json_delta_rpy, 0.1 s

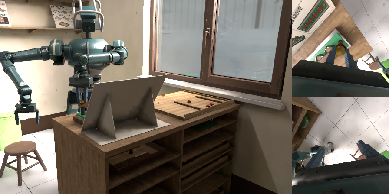R 281 -380 683, 0 0 -100, 0 -100 0, 110. L 591 2 909, 0 1 -100, -37 -93 -1, 27. Base. Camera 1866 144 1244, -96 14 -25, 15 99 2

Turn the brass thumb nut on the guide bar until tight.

{"left": {"rotation": {"roll": 0.0, "pitch": 0.0, "yaw": -8.6}, "grip": 0.22}}
